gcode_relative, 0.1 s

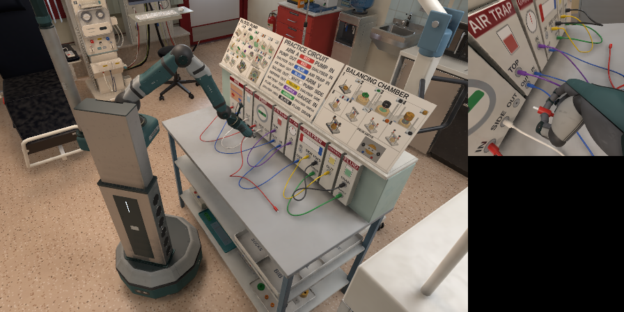R 352 -538 976, 74 -17 -65, -54 -72 -43, 2, tips 17 35 106, 19 57 108, 7 46 62. Base. Camera -1048 -768 1978, 75 18 -64, 23 -97 0

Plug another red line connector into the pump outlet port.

G91 G1 X1.5 Y-1.8 Z-2.8 A0.7 B0.1 C0.0 S0.0
